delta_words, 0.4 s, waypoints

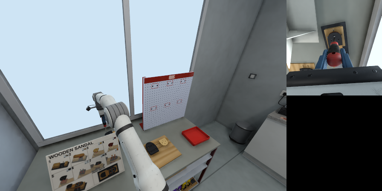R -339 551 656, 0 100 0, -52 0 85, 31. Base. Camera 843, 0 43 90, 100 0 0

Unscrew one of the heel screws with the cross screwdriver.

R left 1 down 9 away 1 tipnear 1 cw 11 close 9
